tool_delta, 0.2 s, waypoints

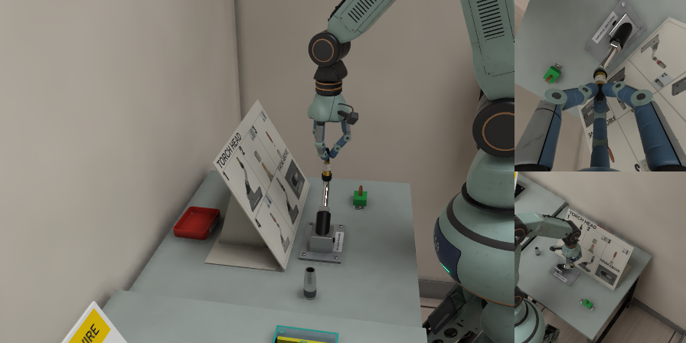R 147 505 1107, 0 100 0, -100 0 3, 6, tips 0 -11 146, 10 6 146, -9 5 147. Base. Camera 722, -2 44 90, 100 4 0

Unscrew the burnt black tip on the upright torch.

R500499500500500440494t500507496i489493493m512494493 B500500500
